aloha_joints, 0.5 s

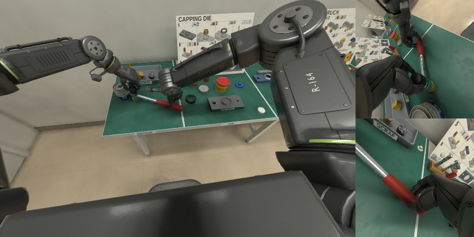R joints 108 15 -124 103 73 -66 113, 508 -32 33, -16 6 -99, 93 -33 -17, 19, tips 12 23 104, 19 54 105, 5 54 105, -8 36 47, -18 35 42. L joints 102 41 -108 86 119 -56 -56, 563 142 101, 13 14 -98, -2 99 13, 16, tips 14 -19 104, 12 -59 105, 5 -37 53, -8 -33 48, -18 -33 44. Torso joints 581. Base. Camera 123 -8 488, 54 -7 -84, -13 -99 0
[1.779, 0.707, -1.888, 1.496, 2.083, -0.983, -0.978, 0.20, 0.014, -0.019, 0.104, 0.012, -0.059, 0.105, 0.005, -0.037, 0.053, -0.008, -0.033, 0.048, -0.018, -0.033, 0.044, 1.890, 0.260, -2.164, 1.794, 1.278, -1.148, 1.965, 0.23, 0.012, 0.023, 0.104, 0.019, 0.054, 0.105, 0.005, 0.054, 0.105, -0.008, 0.036, 0.047, -0.018, 0.035, 0.042, 0.581, 0.000, 0.000, 0.000]

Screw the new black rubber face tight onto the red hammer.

[1.701, 0.583, -1.791, 1.260, 2.188, -1.319, -1.448, 0.02, 0.013, -0.032, 0.101, 0.015, -0.045, 0.101, 0.005, -0.038, 0.053, -0.009, -0.034, 0.048, -0.018, -0.035, 0.042, 1.888, 0.260, -2.165, 1.794, 1.274, -1.146, 1.968, 0.05, 0.012, 0.043, 0.098, 0.019, 0.044, 0.102, 0.005, 0.048, 0.103, -0.008, 0.036, 0.047, -0.018, 0.035, 0.042, 0.581, 0.000, 0.000, 0.000]
